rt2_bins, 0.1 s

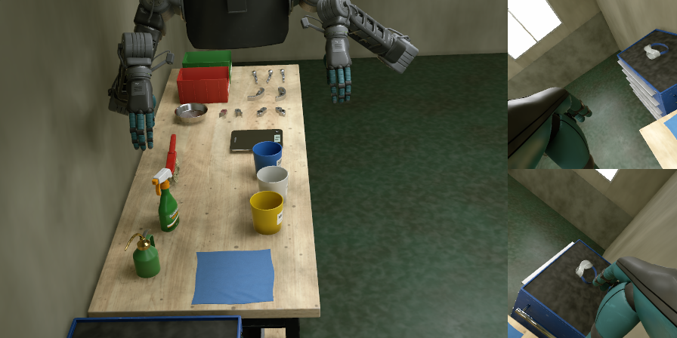R 586 -247 542, 0 0 -100, 100 0 0, 96, tips 15 -12 123, 21 106 124, 4 106 125, -13 107 122. L 442 248 562, 0 0 -100, -100 0 0, 96, tips 15 12 123, 21 -106 124, 4 -106 125, -12 -107 122. Base. Camera 2001 -16 1300, -85 2 -53, 5 100 -5

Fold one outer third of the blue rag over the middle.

0 128 128 128 128 128 128 0 128 128 128 128 128 128 128 128 128 128 128 128 128 128 128 128 128 128 0 128 128 128 128 128 128 128 128 128 128 128 128 152 126 131
